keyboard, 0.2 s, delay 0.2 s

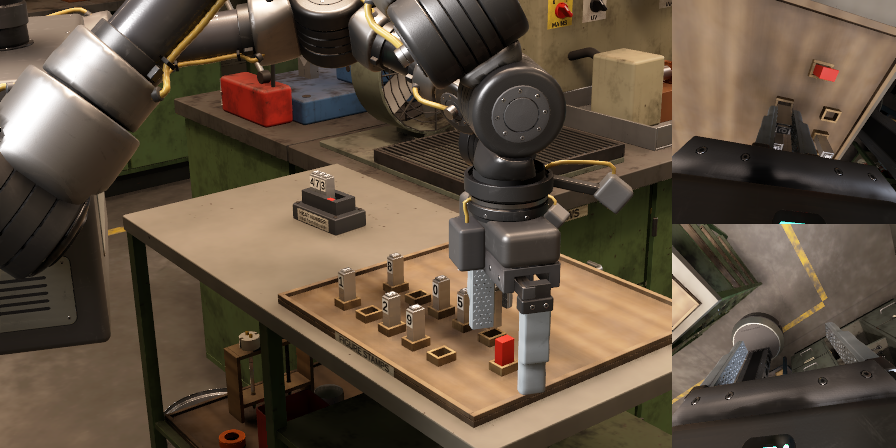R 126 421 813, 0 100 0, 20 0 -98, 110. L 183 590 1263, 0 100 0, -83 0 -56, 19. Camera 1510, -1 35 94, 100 4 0

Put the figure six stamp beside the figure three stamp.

L> a18 r15 w37 x19
